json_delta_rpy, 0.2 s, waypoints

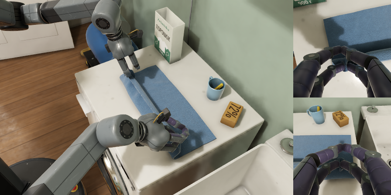R 690 221 99, 55 54 -64, 70 -71 0, 0, tips 22 -4 177, 22 8 177, -22 3 175, -22 -16 176. L 449 482 89, 24 15 -96, 53 -85 0, 0, tips 22 4 177, 22 -8 178, -22 -1 174, -22 19 175. Camera 718 -263 861, -17 61 -77, 96 27 0

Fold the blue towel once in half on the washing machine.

{"right": {"position": {"x": 28.0, "y": 24.4, "z": -13.0}, "rotation": {"roll": 0.7, "pitch": -0.8, "yaw": -1.5}, "thumb": {"thumb_x": 0.0, "thumb_y": 29.9, "thumb_z": -18.5}, "index": {"index_x": 0.0, "index_y": -42.8, "index_z": -27.8}, "middle": {"middle_x": 0.0, "middle_y": -35.5, "middle_z": -23.7}, "ring": {"ring_x": 0.0, "ring_y": 39.6, "ring_z": -22.6}}, "left": {"position": {"x": 26.0, "y": 27.2, "z": -12.2}, "rotation": {"roll": 0.5, "pitch": -0.8, "yaw": 0.0}, "thumb": {"thumb_x": 0.0, "thumb_y": -29.8, "thumb_z": -18.4}, "index": {"index_x": 0.0, "index_y": 43.9, "index_z": -28.8}, "middle": {"middle_x": 0.0, "middle_y": 32.4, "middle_z": -22.5}, "ring": {"ring_x": 0.0, "ring_y": -37.2, "ring_z": -19.3}}}
